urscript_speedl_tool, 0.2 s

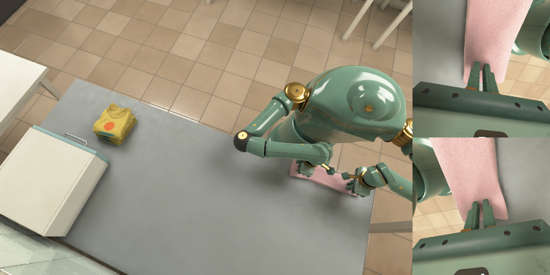R 408 1046 288, 1 100 0, -38 1 -93, 9. L 610 1046 205, 1 100 0, 39 -1 92, 8. Base. Camera 1060, -2 92 39, 100 2 0

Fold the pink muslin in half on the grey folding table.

speedl(in_tool([0.000, 0.039, -0.005, 0.00, 0.00, 0.00]), a=5) # right
rq_move(233) # right
speedl(in_tool([0.000, -0.039, 0.000, 0.00, 0.00, 0.00]), a=5) # left
rq_move(213) # left
set_base([0.000, 0.000, 0.00])
